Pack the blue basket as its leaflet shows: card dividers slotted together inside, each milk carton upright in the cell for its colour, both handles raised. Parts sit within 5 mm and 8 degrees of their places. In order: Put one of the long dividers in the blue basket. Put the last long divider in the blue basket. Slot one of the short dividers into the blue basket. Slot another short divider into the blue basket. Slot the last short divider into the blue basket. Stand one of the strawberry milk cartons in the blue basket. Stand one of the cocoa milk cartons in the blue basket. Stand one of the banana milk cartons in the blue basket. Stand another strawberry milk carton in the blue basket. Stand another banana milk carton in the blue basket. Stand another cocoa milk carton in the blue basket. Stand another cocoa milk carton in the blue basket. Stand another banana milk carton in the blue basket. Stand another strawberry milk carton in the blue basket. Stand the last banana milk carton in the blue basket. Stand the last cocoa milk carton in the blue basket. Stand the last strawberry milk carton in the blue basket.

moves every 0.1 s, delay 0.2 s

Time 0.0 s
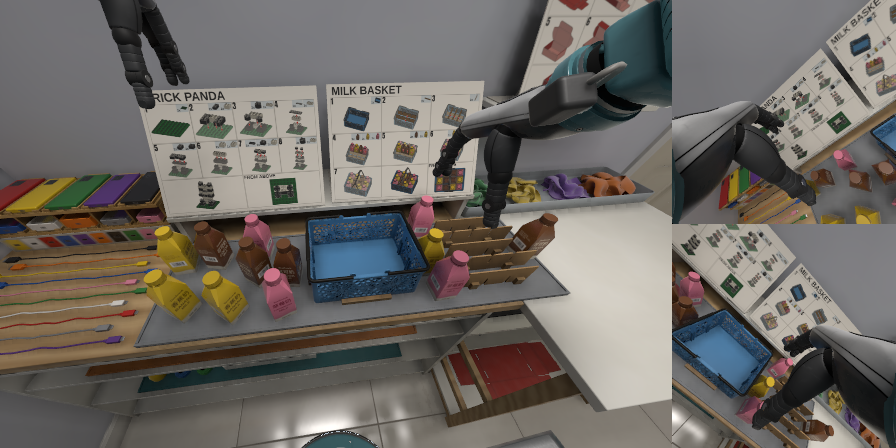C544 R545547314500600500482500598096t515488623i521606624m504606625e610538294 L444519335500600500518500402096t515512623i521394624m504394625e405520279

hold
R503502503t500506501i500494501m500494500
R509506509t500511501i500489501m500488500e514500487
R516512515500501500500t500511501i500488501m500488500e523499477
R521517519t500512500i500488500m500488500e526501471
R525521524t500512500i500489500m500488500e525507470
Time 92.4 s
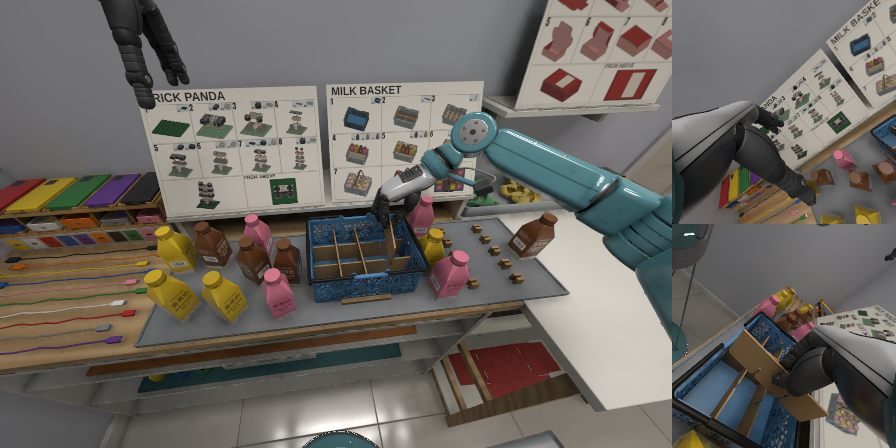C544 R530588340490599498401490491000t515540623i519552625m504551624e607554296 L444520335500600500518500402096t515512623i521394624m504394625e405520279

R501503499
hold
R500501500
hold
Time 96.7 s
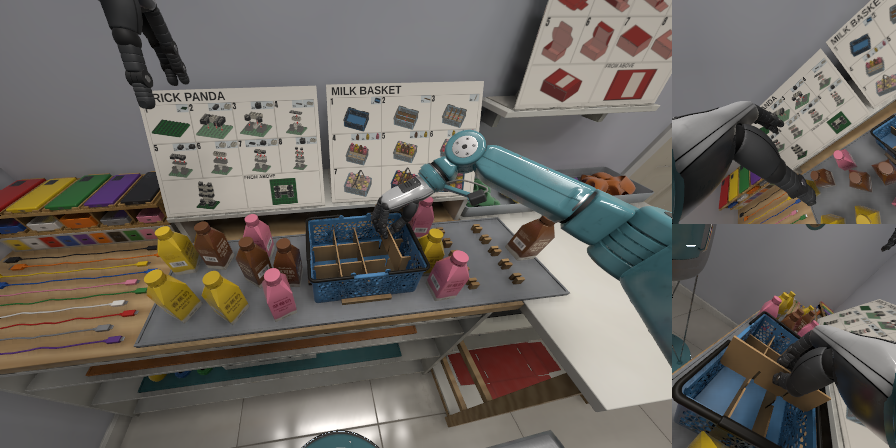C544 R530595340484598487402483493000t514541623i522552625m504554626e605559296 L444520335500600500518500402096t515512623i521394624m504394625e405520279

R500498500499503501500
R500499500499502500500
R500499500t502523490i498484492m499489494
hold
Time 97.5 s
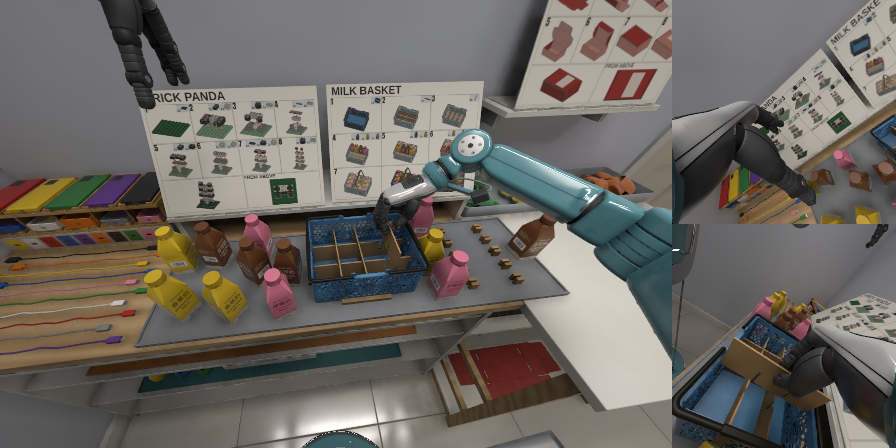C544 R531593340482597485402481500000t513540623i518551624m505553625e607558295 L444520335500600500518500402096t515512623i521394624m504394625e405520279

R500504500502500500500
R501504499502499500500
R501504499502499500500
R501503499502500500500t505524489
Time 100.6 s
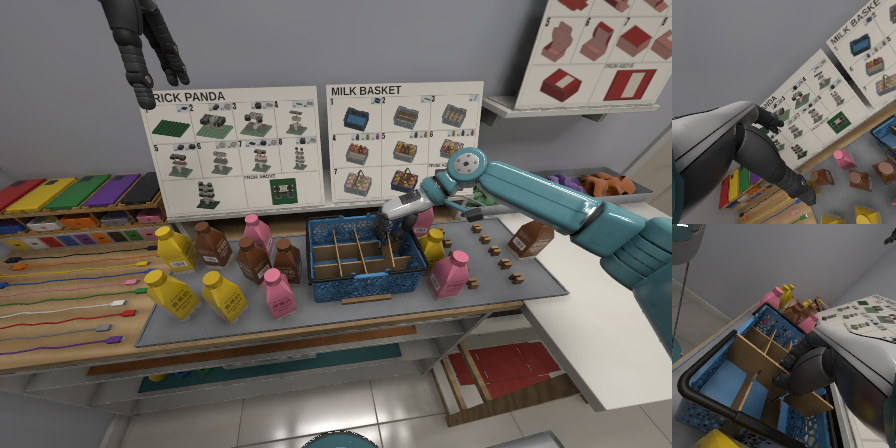C544 R531601340483598492402483497000t515540623i519552624m507552624e608560293 L444520335500600500518500402096t515512623i521394624m504394625e405520279

R500499500499496498500i496489495m497487492
R500500500499497498500
R499501501499497498500t504524489i499485493m499489494
R499501501499496498500i500483492m499490494
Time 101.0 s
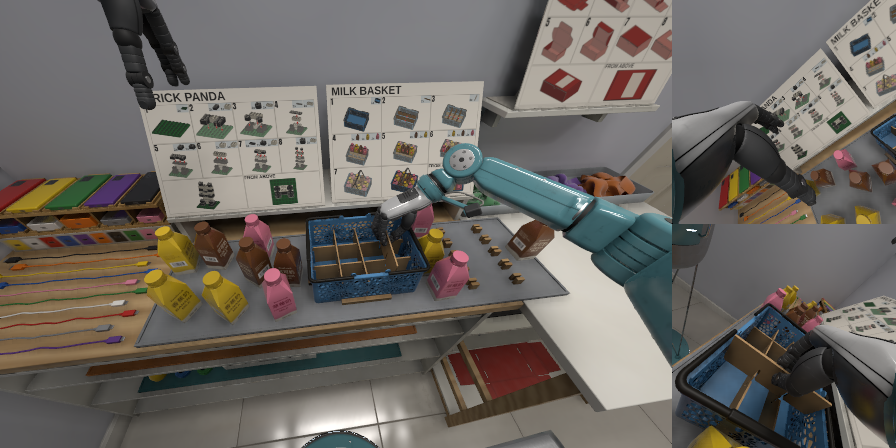C544 R531601340486599490401485492000t515540623i521552625m506552625e606560295 L444520335500600500518500402096t515512623i521394624m504394625e405520279

R499500501499496498500
R499500501499497499500i500483491m501493496
R500500501499498499500
R500500500499498499500i499484492m501494497
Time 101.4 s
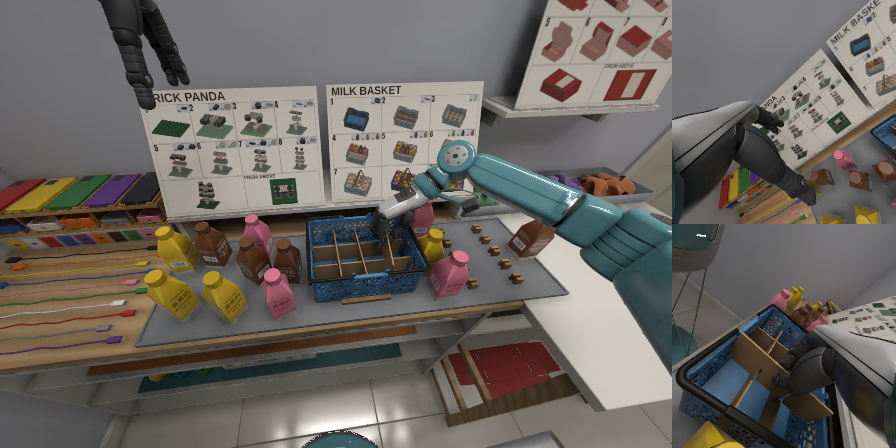C544 R531601340489599488402488487000t515540623i519552625m503551624e603560297 L444520335500600500518500402096t515512623i521394624m504394625e405520279

Ri497489495m501492496
Ri495491496m501491495
hold
Ri497486494
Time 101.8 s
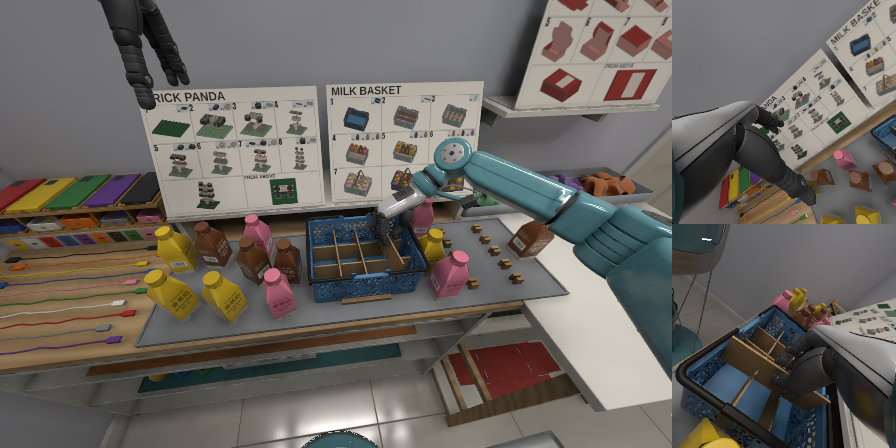C544 R531601340491599486402489485000t516539623i525550624m503552625e602560298 L444520335500600500518500402096t515512623i521394624m504394625e405520279

Rt503524489i499481491m501490495
hold
R500500500500499500500
R501500500i500480490m502493496
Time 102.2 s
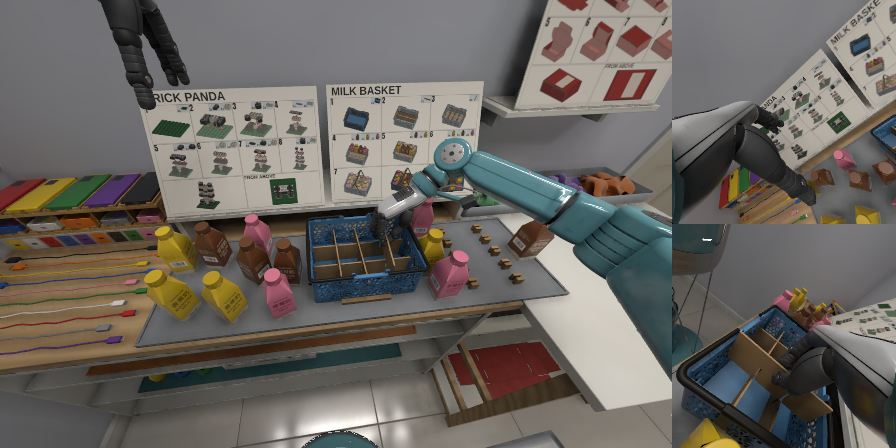C544 R531601340491599486402489485000t516541623i521553625m503551624e602560298 L444520335500600500518500402096t515512623i521394624m504394625e405520279

R501500500500498501500
R501500500500497502500
R501501500500496502500
R501502501500497501500t502524489i499481491m502492496
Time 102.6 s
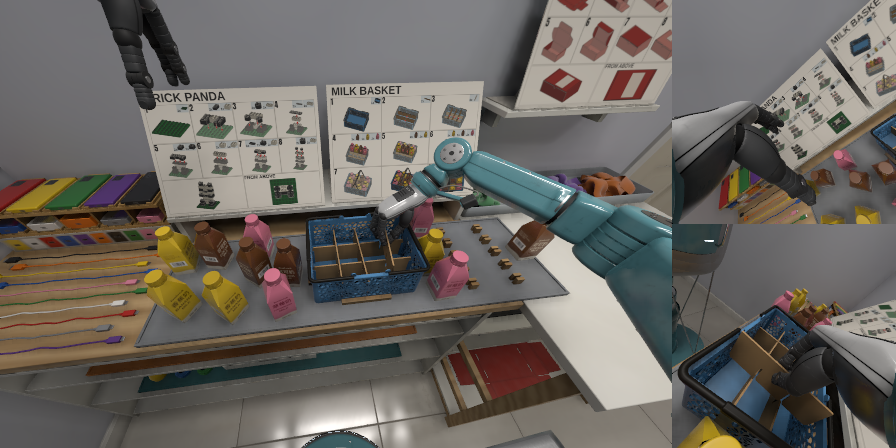C544 R531601340490599486402488483000t516540623i520553625m503551624e602560298 L444520335500600500518500402096t515512623i521394624m504394625e405520279

R501503501500498501500
R500504500
R500505499i498483492m501490495
R500506500
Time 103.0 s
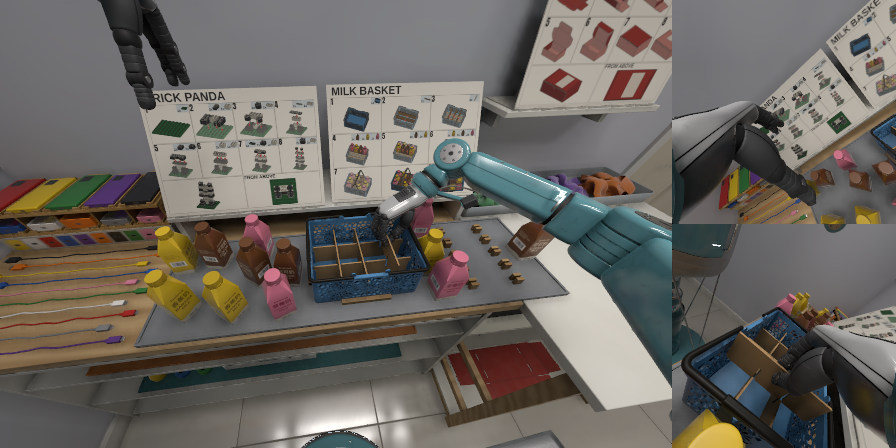C544 R531602340489598486403486479000t516540623i521552625m504551625e601561299 L444520335500600500518500402096t515512623i521394624m504394625e405520279

R500506500
R500506500i496487494m501489494
R500505499
R500505499
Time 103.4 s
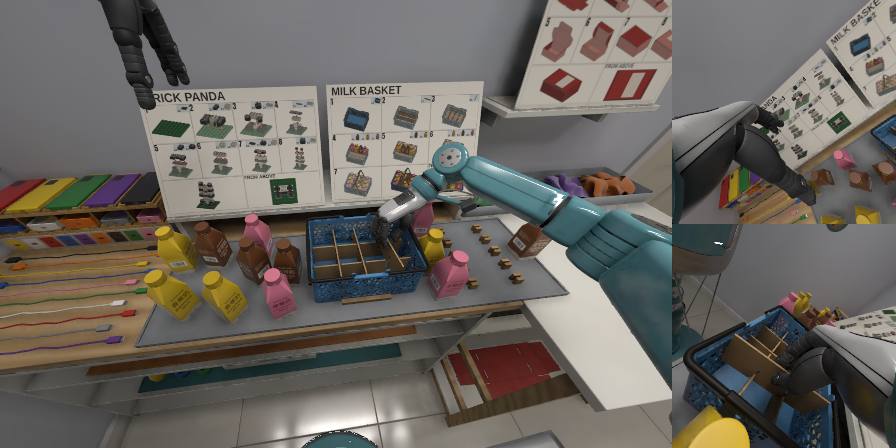C544 R531604340489598486403486478000t516540623i524551625m504552625e601562298 L444520335500600500518500402096t515512623i521394624m504394625e405520279

R500503500i496485493m500489493
R500502501
Ri499482491m501490494
Ri503479489m502493496
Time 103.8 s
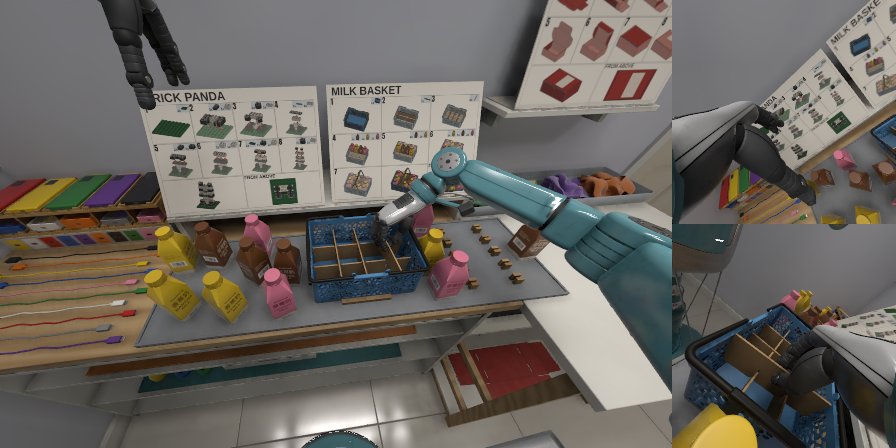C544 R531606340489598486403486478000t516540623i521552625m504552625e601563298 L444520335500600500518500402096t515512623i521394624m504394625e405520279

hold
Ri501480490m501491496
Rt501519492i500486493m501493496
Rt500507498i500495498m500497498
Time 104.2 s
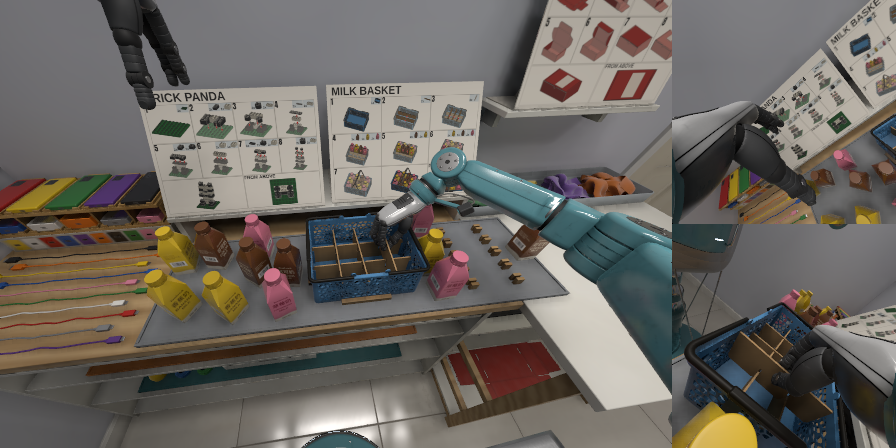C544 R531606340489598486403486478000t515540623i520552625m504551624e600563298 L444520335500600500518500402096t515512623i521394624m504394625e405520279

Rt500499500i499501500m500500499
Rt500499500i499501500m499501500
Rt500499500i499502500m500501500
Rt500498500i499502500m500502500
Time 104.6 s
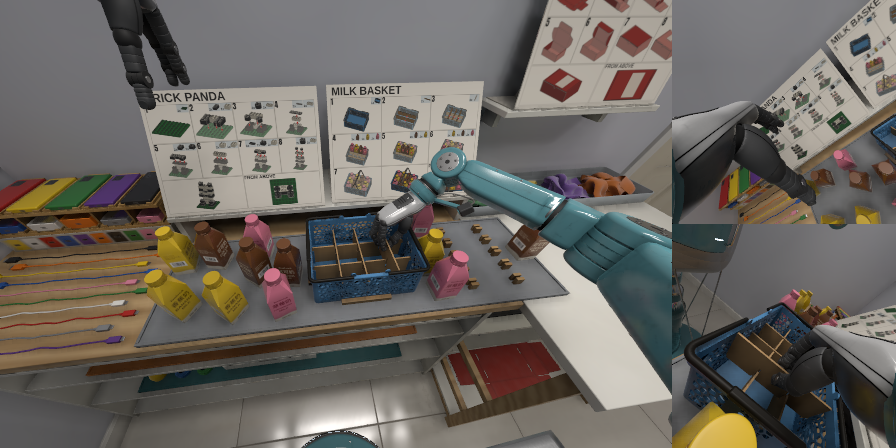C544 R531606340489598486403486478000t516539624i520553625m504552625e600563298 L444520335500600500518500402096t515512623i521394624m504394625e405520279

Rt500495500i499506500m500507500
Rt500494500i501506500m500507500
Rt500497500
Ri502502500
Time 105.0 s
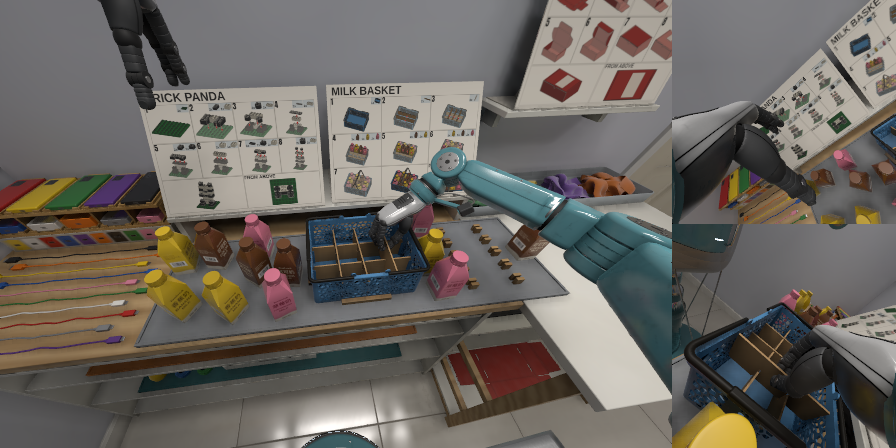C544 R531606340489598486403486478005t515536624i519556625m504555625e600563298 L444520335500600500518500402096t515512623i521394624m504394625e405520279

hold
hold
R500491500t500494500i500507500m500507500
R500481500t500488500i500512500m500513500
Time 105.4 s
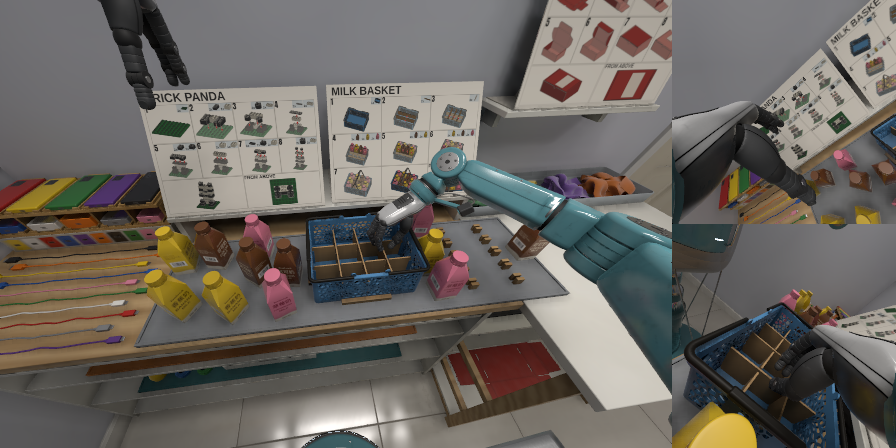C544 R531606340489598486403486478013t516533624i521561625m504560625e600563298 L444520335500600500518500402096t515512623i521394624m504394625e405520279

R499470500t500484500i500516500m500515500
R499462500m500511500e501482505
R500453501e500478506
R501451502e499478506
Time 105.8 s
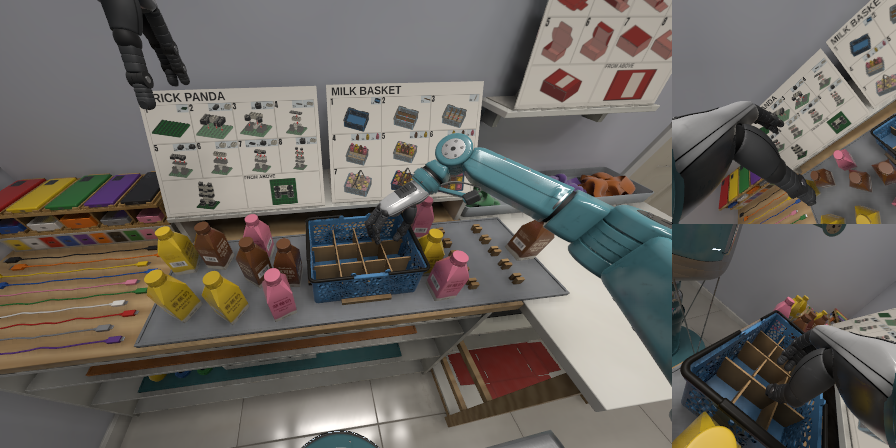C544 R531597340489598486403486478039t515520624i521574625m504574625e601560299 L444520335500600500518500402096t515512623i521394624m504394625e405520279

R504463504500505499500
R507480506500511498500
R510492509500515498500
R512497510500517498500
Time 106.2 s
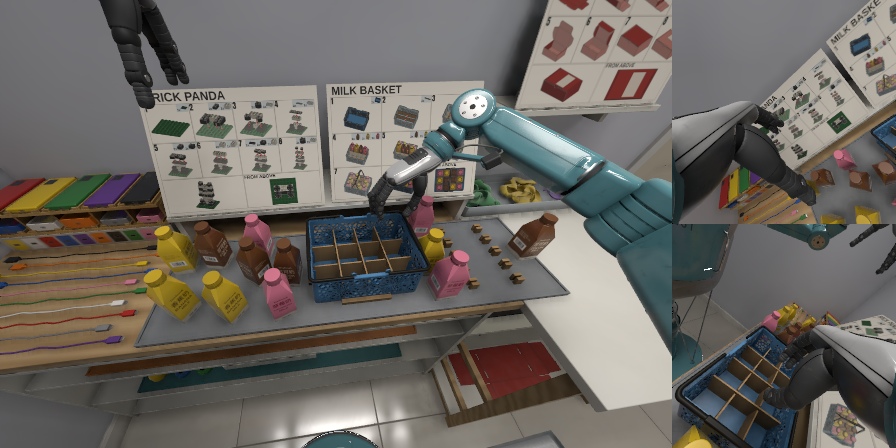C544 R532580341489598487402487483047t515516624i521578625m504577625e602551300 L444519335500600500518500402096t515512623i521394624m504394625e405520279

R513500511500518498500
R512501512500518498500
R511502512501518498500
R510502511501518498500
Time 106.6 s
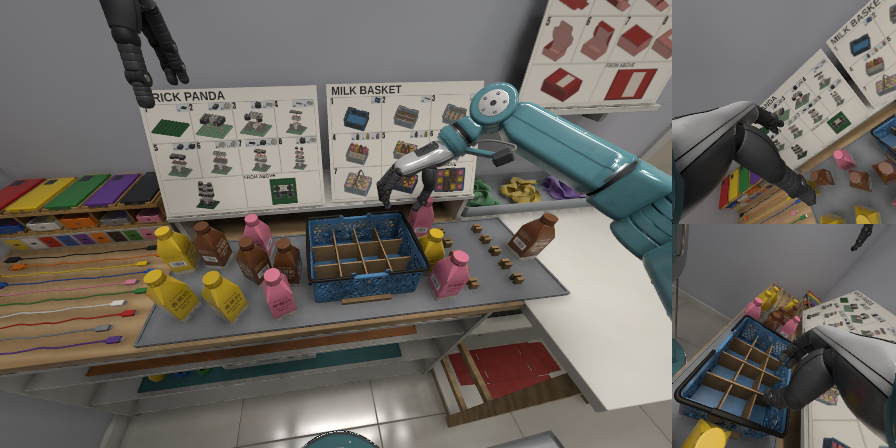C544 R537578346489599489401490508047t515516624i521578625m504577625e607549297 L444519335500600500518500402096t515512623i521394624m504394625e405520279

R512502511500518498500
R512501512500518498500
R513500512501518498500
R512499511501518498500
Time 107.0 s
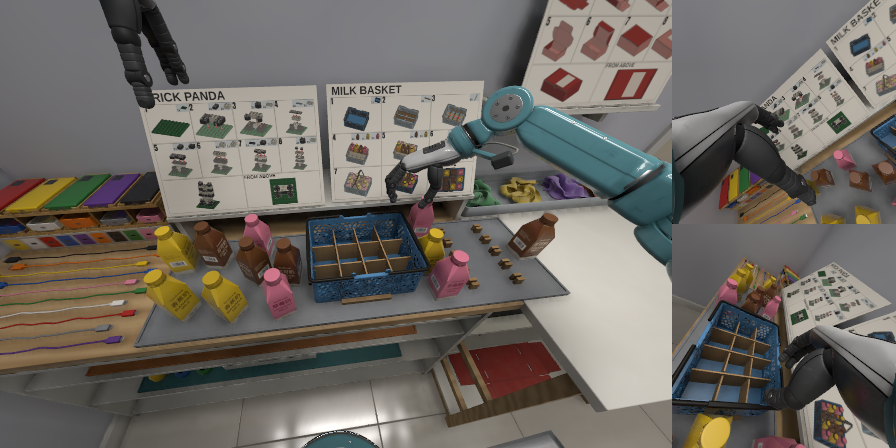C544 R542579351490599492406493534047t515516624i521578625m504577625e611549293 L444519335500600500518500402096t515512623i521394624m504394625e405520279

R512499511501518497500e507492493
R512500511500518497500
R512500511500518498500
R512501510501518498500
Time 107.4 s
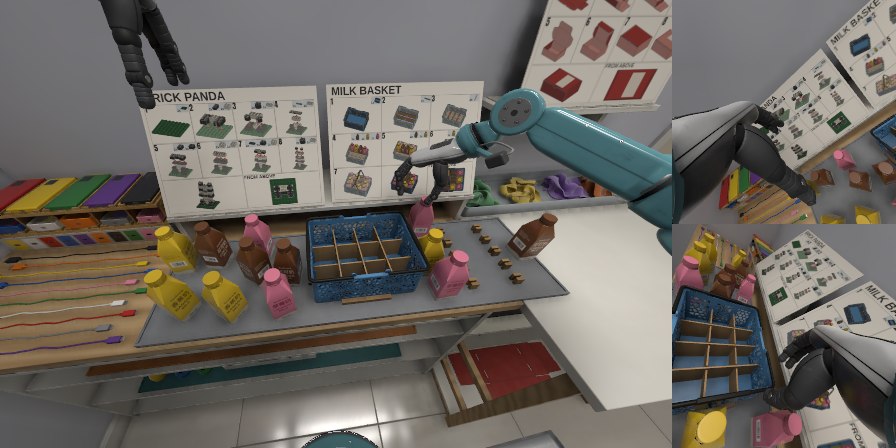C544 R546579355491600495416495555047t515516624i521578625m504577625e614547291 L444520335500600500518500402096t515512623i521394624m504394625e405520279

R512501511501518497500
R512501511500518497500
R511501511500518498500
R512500511501518498500
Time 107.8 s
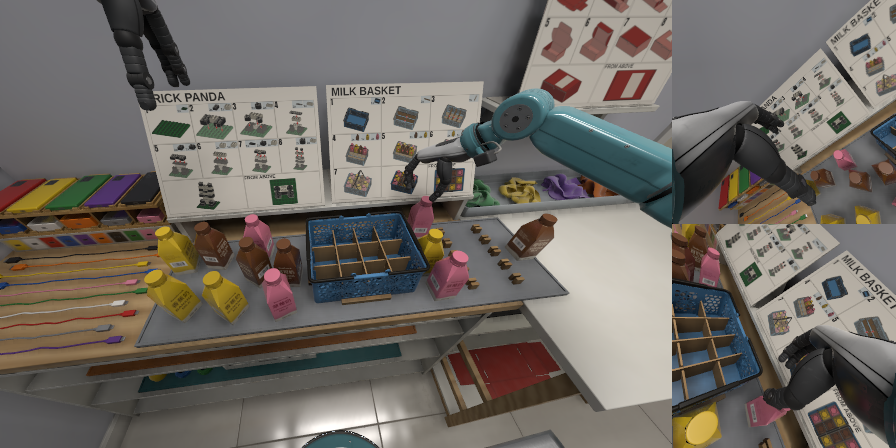C544 R552580360494600498434498575047t515516624i521578625m504577625e616546289 L444520335500600500518500402096t515512623i521394624m504394625e405520279

R512499511501518497500
R512499511501518497500
R510502511500518498500
R510505510500517498500
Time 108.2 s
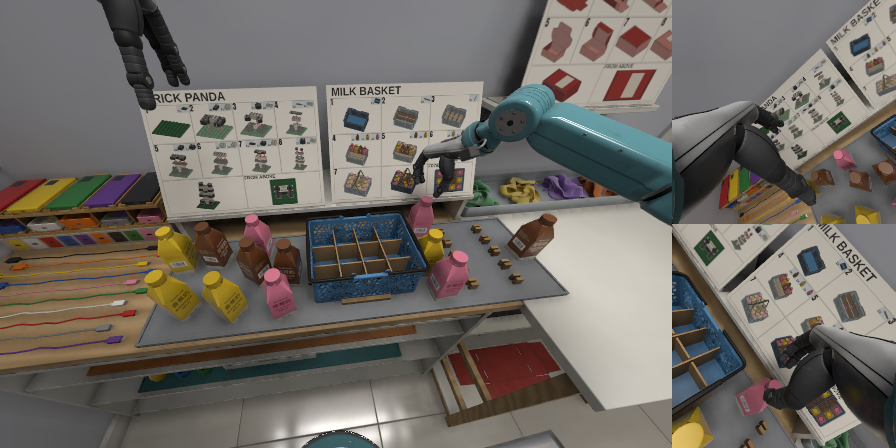C544 R558580366497600500459499591047t515516624i521578625m504577625e616545289 L444520335500600500518500402096t515512623i521394624m504394625e405520280

R507514507500511498500
R503521504
R501523502
R500519501e501503499
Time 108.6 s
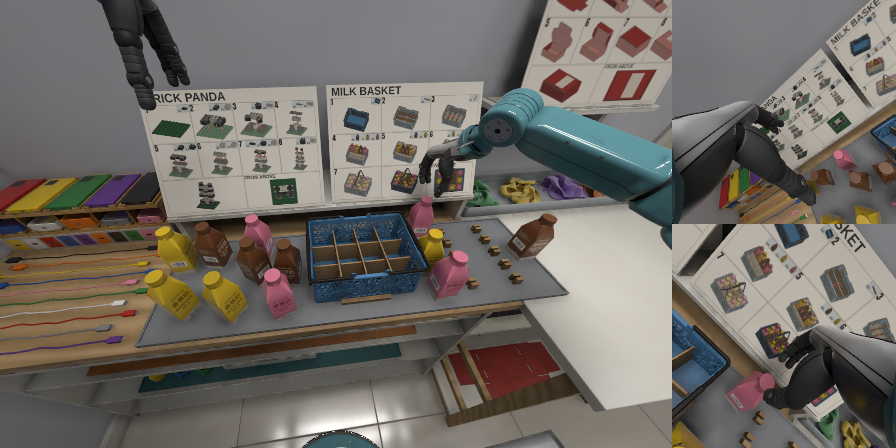C544 R561584369500600500478500598047t515516624i521578625m504577625e614545291 L444520335500600500518500402096t515512623i521394624m504394625e405520279

R500513500
R500507500
R500507500
R500508500
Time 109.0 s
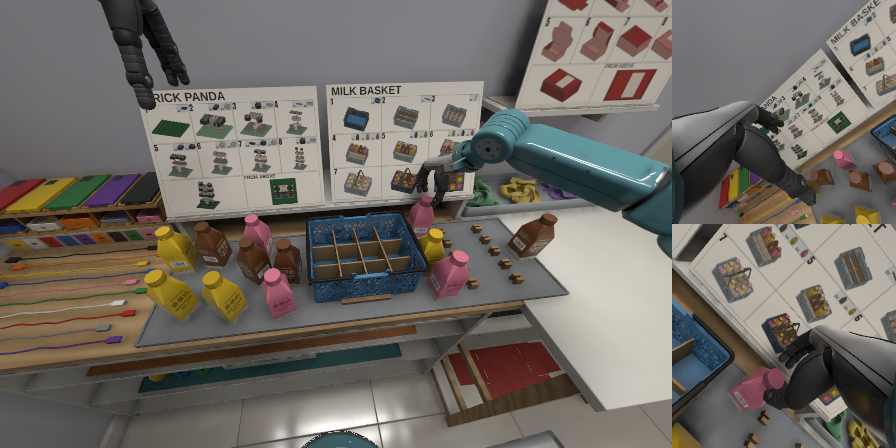C544 R561590370500600500478500597047t515516624i521578625m504577625e614547290 L444520335500600500518500402096t515512623i521394624m504394625e405520279

R499507500
R499505500
R500503500
hold
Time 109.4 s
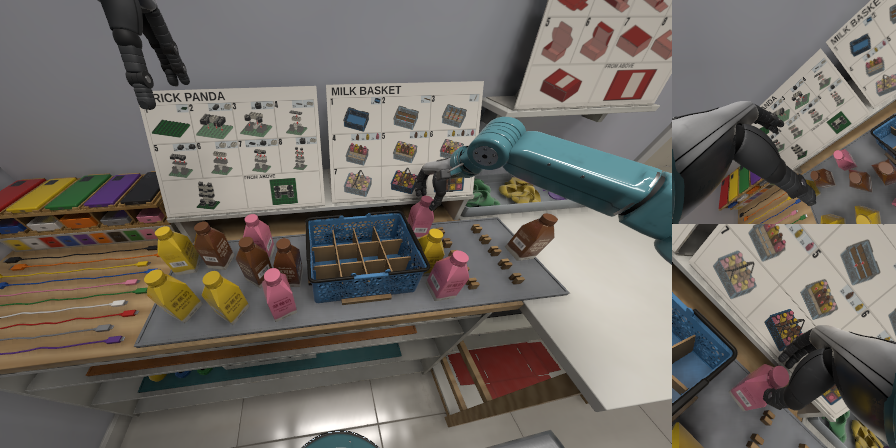C544 R561593370500600500478500597047t515516624i521578625m504577625e614548290 L444520335500600500518500402096t515512623i521394624m504394625e405520279

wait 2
Rt500503500i500498500m500498500
Rt500505500i500495500m500496500
hold
Rt500504500i500496500m500496500
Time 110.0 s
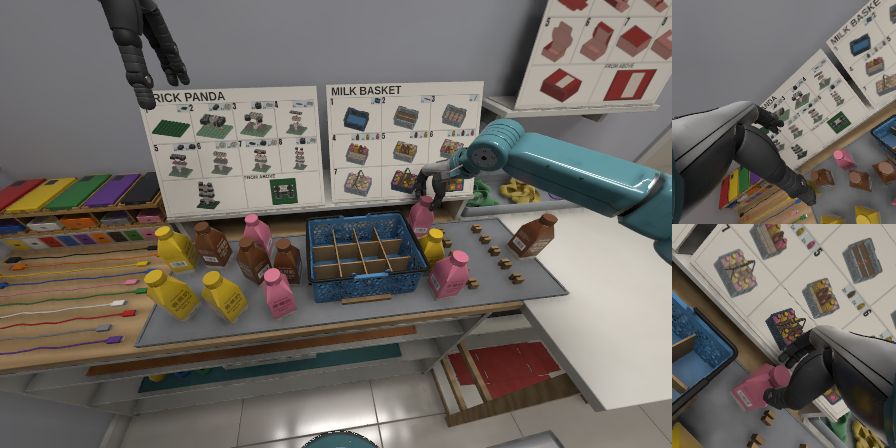C544 R561594370500600500478500597046t515516624i521578625m504577625e614549290 L444520335500600500518500402096t515512623i521394624m504394625e405520279

Ri500496500m500496500
Rt500503500i500496500m500496500
Rt499503500i500496500m500496500
Ri500496500m500496500
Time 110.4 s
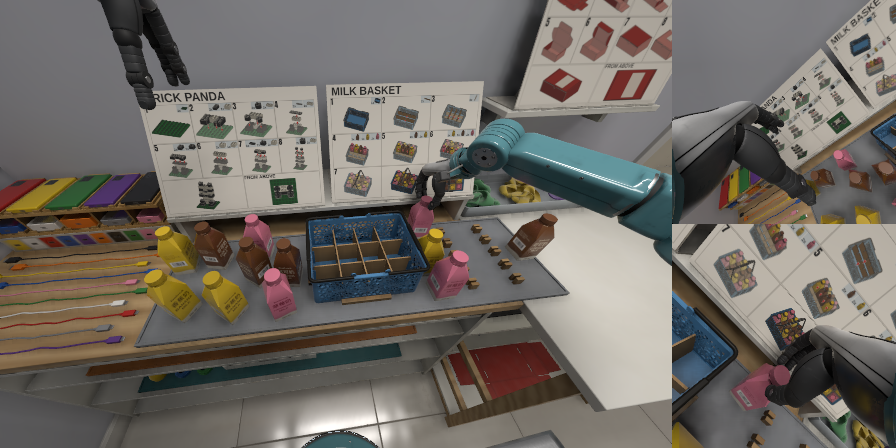C544 R561594370500600500478500597035t516521624i521572625m504572625e614549290 L444520335500600500518500402096t515512623i521394624m504394625e405520279

Rt500503500i500496500m500496500
Rt500503500i500496500m500496500
Rt500503500i500496500m500496500
Rt500499500i501500500m500501500
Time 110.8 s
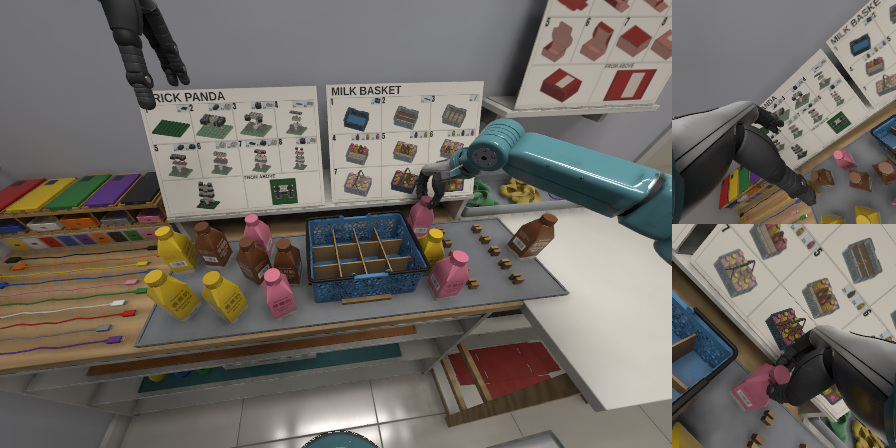C544 R561594370500600500478500597028t515524624i521567625m504567625e614549290 L444520335500600500518500402096t515512623i521394624m504394625e405520279

Rt501510498i500494498m500498499
Rt502522494i499487496m500494498
Rt503529490i499482493m500490496
Rt503526491
Rt503527490i499481493m501489496
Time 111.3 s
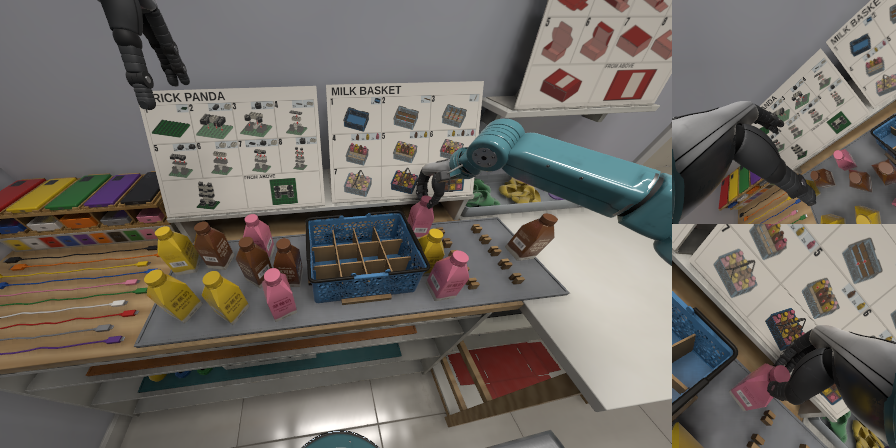C544 R561594370500600500478500597022t515528624i521564625m504566625e614549290 L444520335500600500518500402096t515512623i521394624m504394625e405520279

Rt503524492i499484495m501490497
Rt502518495i499487497m501492498
R500499500i499487496
R499493499
R499485499t502519494
R499475500t502521493
R500466501t502524492i498485495m500491497
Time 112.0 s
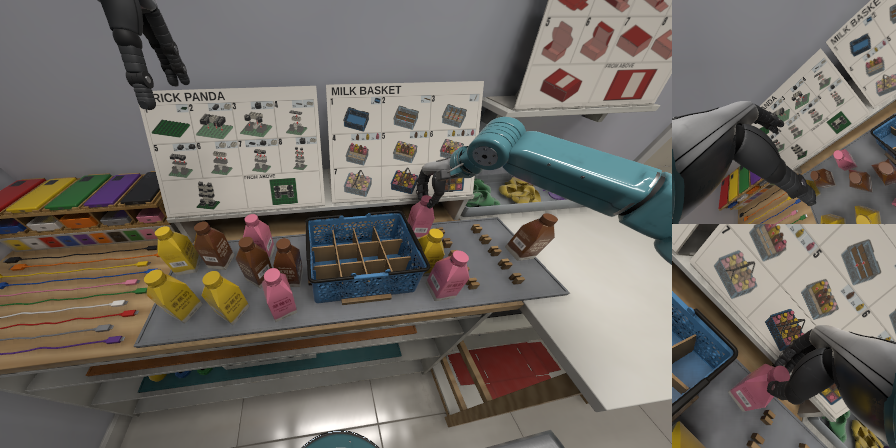C544 R561592369500600500478500597022t515527624i522564625m504565625e614548290 L444520335500600500518500402096t515512623i521394624m504394625e405520279

R501459502t503527491i498483494m501490496
R501455502t503528490
R500456501
R497459500i499482493e494483505
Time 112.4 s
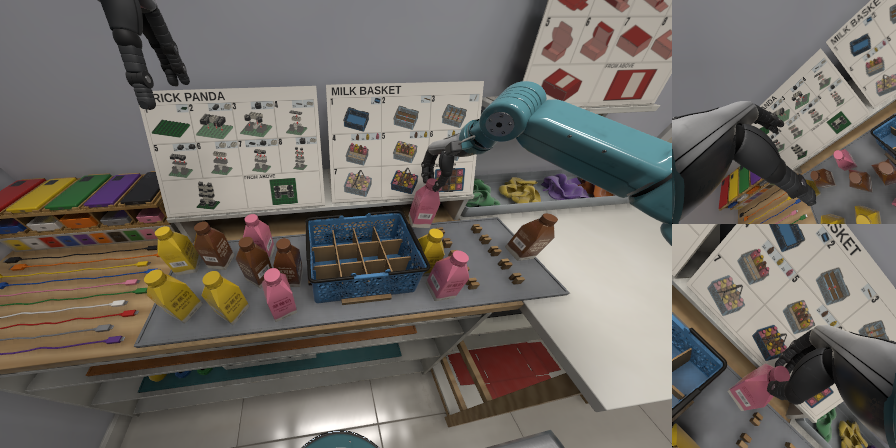C544 R561578370500600500478500597022t515527624i521564625m504565625e614544291 L444520335500600500518500402096t515512623i521394624m504394625e405520279

R488469495500498500500e494485505
R479479489500497500500
R468491484500495500500
R462496483500494500500
